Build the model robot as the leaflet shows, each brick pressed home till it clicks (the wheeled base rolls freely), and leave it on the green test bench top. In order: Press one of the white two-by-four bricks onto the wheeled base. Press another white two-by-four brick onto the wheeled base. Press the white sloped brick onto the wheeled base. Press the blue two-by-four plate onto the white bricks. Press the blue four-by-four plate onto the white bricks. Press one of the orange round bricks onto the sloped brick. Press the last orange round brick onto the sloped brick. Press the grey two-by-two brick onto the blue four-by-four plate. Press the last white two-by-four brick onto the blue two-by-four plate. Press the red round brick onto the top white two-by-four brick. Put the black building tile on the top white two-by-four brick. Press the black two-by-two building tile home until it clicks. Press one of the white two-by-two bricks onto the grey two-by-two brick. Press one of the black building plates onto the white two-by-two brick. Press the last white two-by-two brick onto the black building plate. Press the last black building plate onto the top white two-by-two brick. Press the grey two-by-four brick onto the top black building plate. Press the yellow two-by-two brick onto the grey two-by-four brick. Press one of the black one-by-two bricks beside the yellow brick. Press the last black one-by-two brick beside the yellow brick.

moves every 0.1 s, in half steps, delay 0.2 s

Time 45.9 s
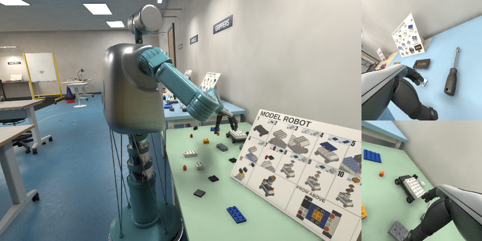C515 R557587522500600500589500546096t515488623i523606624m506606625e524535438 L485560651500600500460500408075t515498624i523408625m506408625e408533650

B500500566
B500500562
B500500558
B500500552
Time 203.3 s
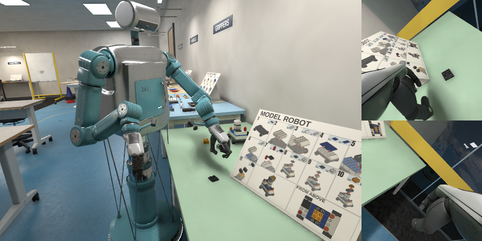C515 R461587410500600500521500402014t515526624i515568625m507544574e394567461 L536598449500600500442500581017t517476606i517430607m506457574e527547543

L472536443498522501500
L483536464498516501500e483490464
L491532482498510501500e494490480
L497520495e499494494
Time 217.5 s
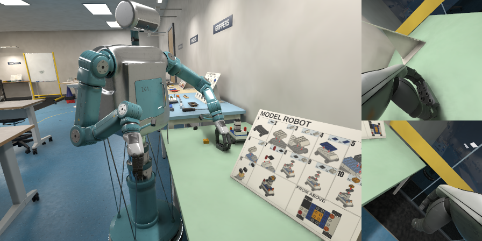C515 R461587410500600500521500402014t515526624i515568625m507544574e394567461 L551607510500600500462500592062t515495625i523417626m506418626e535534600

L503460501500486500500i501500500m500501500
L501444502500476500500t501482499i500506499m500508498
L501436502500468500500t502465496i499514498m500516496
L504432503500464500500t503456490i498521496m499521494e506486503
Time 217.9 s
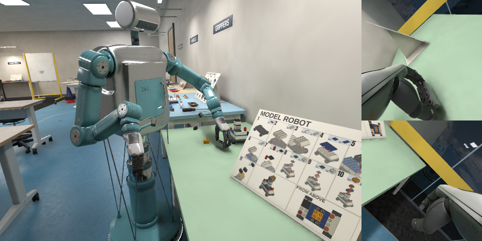C515 R461587410500600500521500402014t515526624i515568625m507544574e394567461 L552600510500600500453500588060t515494625i524419625m506419625e535532602

L506432506501464502500
L510430510500464500500t503456489i498523495m499523493
L514432513500464500500i498524495
L517436516502464499500
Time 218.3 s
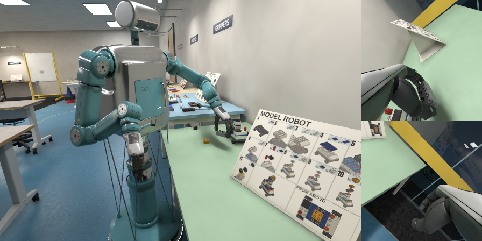C515 R461587410500600500521500402014t515526624i515568625m507544574e394567461 L553585511500600500431500572057t515492625i524420625m506420625e537529603

L522440520502464499500
L528446528500464500500
L535454536501464502500
L540466542501464502500
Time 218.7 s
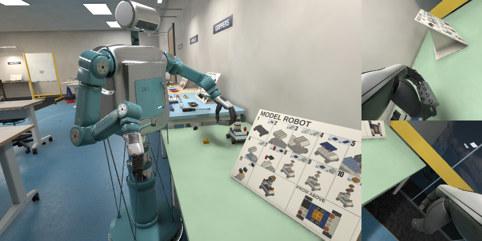C515 R461587410500600500521500402014t515526624i515568625m507544574e394567461 L558572516500600500414500551057t515492625i524420625m506420625e538527603

L545480546502464499500
L548492547502464499500
L549498549500464500500
L549504549500464500500
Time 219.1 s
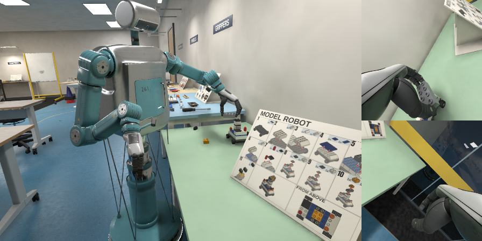C515 R461587410500600500521500402014t515526624i515568625m507544574e394567461 L567567526500600500403500526057t515492625i524420625m506420625e538523606

L549508549500464500500
L544512545502466499500e499492507
L538518537502470499500
L523522522499480498500
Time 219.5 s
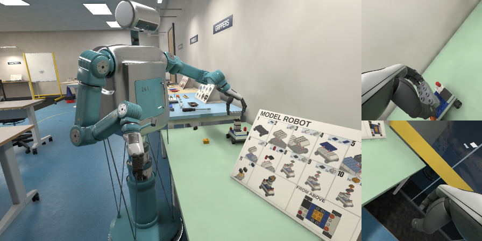C515 R461587410500600500521500402014t515526624i515568625m507544574e394567461 L577568536499600500400499499057t515492625i524420625m506420625e537521608

L509524509499490498500
L501516502
hold
hold
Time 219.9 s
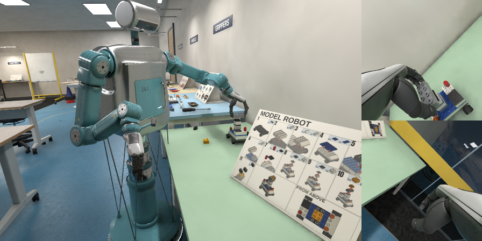C515 R461587410500600500521500402014t515526624i515568625m507544574e394567461 L580573539500600500401500490057t515492625i524420625m506420625e537522608

hold
L500500500503500501500
L498502501
L498504501503502501500
L500510500
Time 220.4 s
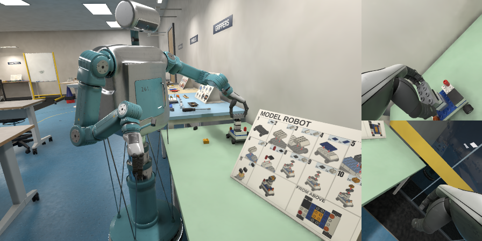C515 R461587410500600500521500402014t515526624i515568625m507544574e394567461 L580573539500600501401500490057t515492625i524420625m506420625e537523608

L500512500
L499514498
L500514500
L498516501
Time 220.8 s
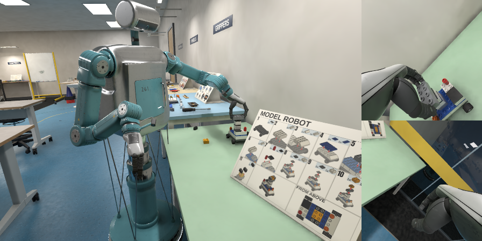C515 R461587410500600500521500402014t515526624i515568625m507544574e394567461 L580575539500600502400500490057t515492625i524420625m506420625e537523608

L499522503501500502500
L499524503
L498524501m500521494
L498526501
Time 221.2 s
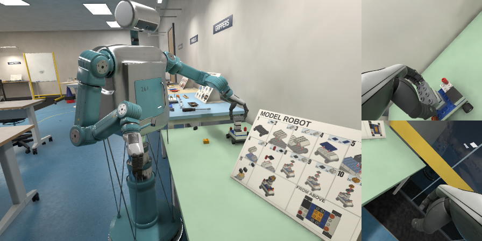C515 R461587410500600500521500402014t515526624i515568625m507544574e394567461 L580576539500600501400500490057t515493625i524421625m506421624e537524607

L497528504
L497530504
hold
L496532505
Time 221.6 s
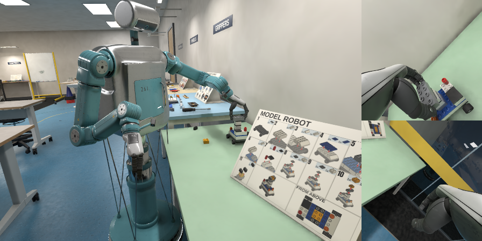C515 R461587410500600500521500402014t515526624i515568625m507544574e394567461 L580576538500600501400500490057t515493624i524421625m507421624e537524607

hold
hold
hold
L499510503501500502500t502465494i498516498m499515497
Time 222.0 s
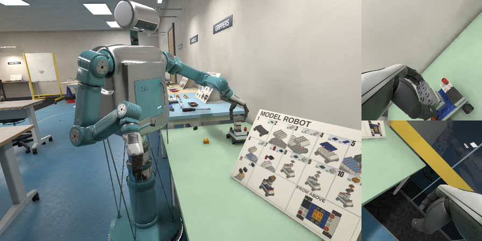C515 R461587410500600500521500402014t515526624i515568625m507544574e394567461 L580576538501600501400501490057t515493624i524422625m507422624e537524607

L497514504502500504500t500488500i499505500m500505500
L497514504t500501500i500499500m500501500
L496510505t500501500m500499500
L496506502t500501500i500499500m500499500
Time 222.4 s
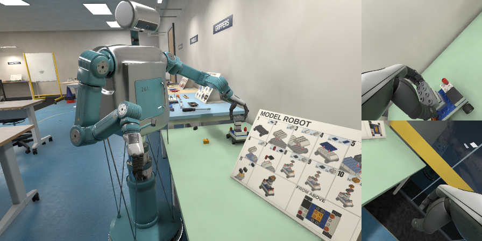C515 R461587410500600500521500402014t515526624i515568625m507544574e394567461 L580577539500600501401500490060t515495624i524420625m507421624e537524607

L498500501t500501500i500498500m500498500
L498488501t500504500i500493500m500495500
L500474500t500505500i500488500m500489500
L500466500t500502500i500491500m499489500
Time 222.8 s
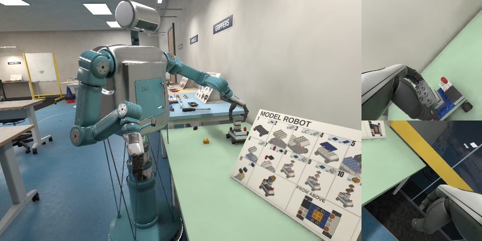C515 R461587410500600500521500402014t515526624i515568625m507544574e394567461 L580576539499600502400499490066t515497624i524417625m507417624e537524608

L500468500t500499500i500496500m499494501
L500480500
Lm500501500
Lt500499500m500501500
